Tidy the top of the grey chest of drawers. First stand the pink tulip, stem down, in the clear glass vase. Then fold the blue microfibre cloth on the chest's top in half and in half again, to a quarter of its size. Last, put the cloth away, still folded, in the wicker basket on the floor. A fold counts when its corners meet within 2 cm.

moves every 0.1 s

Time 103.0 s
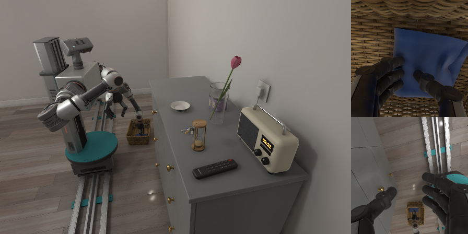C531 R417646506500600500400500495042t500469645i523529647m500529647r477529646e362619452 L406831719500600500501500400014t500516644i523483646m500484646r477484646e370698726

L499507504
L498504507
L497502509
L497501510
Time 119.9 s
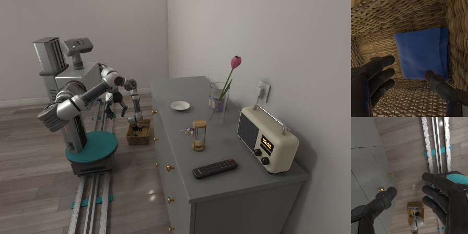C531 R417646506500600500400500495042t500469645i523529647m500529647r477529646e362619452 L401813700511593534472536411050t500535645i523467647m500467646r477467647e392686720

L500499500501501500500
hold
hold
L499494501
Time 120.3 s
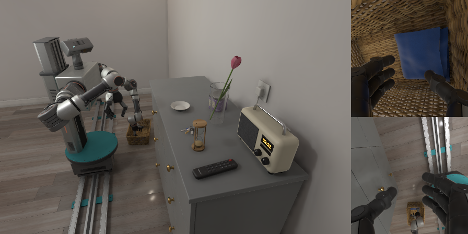C531 R417646506500600500400500495042t500469645i523529647m500529647r477529646e362619452 L401813700511593535471536411050t500535645i523467647m500467646r477467647e392686719

L499486503499499501500
L503481504
L509478503
L514478501
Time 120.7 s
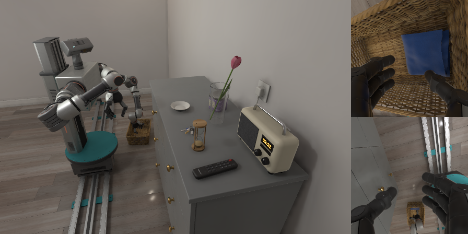C531 R417646506500600500400500495042t500469645i523529647m500529647r477529646e362619452 L403804701510594534472535411050t500535645i523467647m500467646r477467647e393680724

L516481501
L514486500
L510490500
L505494500
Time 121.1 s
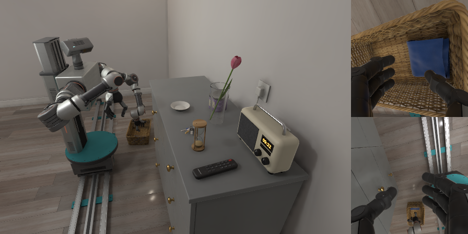C531 R417646506500600500400500495042t500469645i523529647m500529647r477529646e362619452 L409798701510594534472535411050t500535645i523467647m500467646r477467647e395675727

hold
hold
hold
L507495500t500505500i500494500m500494500r500494500
L514488499t500511500i500489500m500489500r500489500
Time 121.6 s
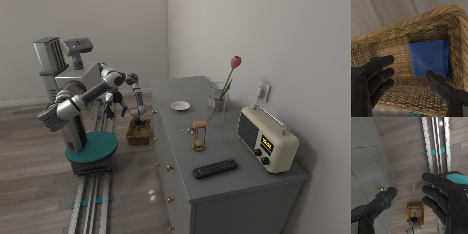C531 R417646506500600500400500495042t500469645i523529647m500529647r477529646e362619452 L411797701510593534472535411054t500536645i523465647m500465647r477465647e395674727

L521481499t500514500i500486500m500485500r500486500
L527476499i500489500m500489500r500489500
L530474498
L530473498t500504500
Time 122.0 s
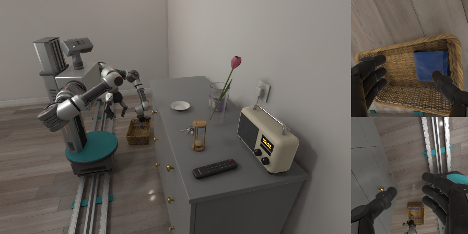C531 R417646506500600500400500495042t500469645i523529647m500529647r477529646e362619452 L422786701510594534472535411078t500548645i523453647m500453647r477453647e398667728

L530474499500500499500e509481500
L528476499
L521482499
L513488499
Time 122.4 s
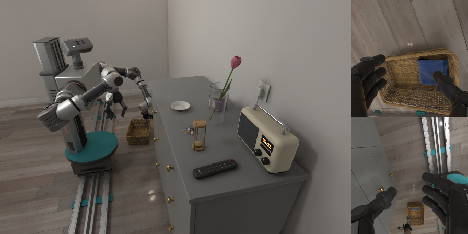C531 R417646506500600500400500495042t500469645i523529647m500529647r477529646e362619452 L433777700511593534472536411079t500549645i523452647m500452647r477452647e401660729

L507494500
L503498500
hold
hold
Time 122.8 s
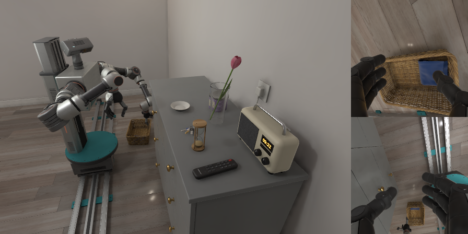C531 R417646506500600500400500495042t500469645i523529647m500529647r477529646e362619452 L434776700511593534472536411079t500549645i523452647m500452647r477452647e402659729

hold
hold
hold
hold
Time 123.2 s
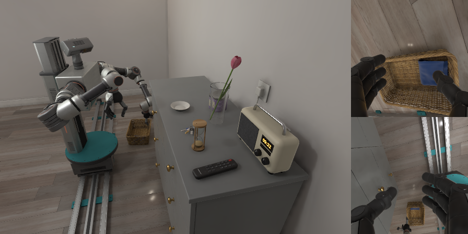C531 R417646506500600500400500495042t500469645i523529647m500529647r477529646e362619452 L434776700511593534472536411079t500549645i523452647m500452647r477452647e402659729

hold
hold
hold
hold
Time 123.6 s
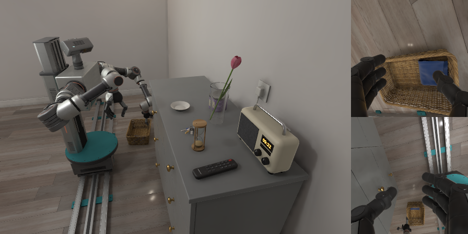C531 R417646506500600500400500495042t500469645i523529647m500529647r477529646e362619452 L434776700511593534472536411079t500549645i523452647m500452647r477452647e402659729

done
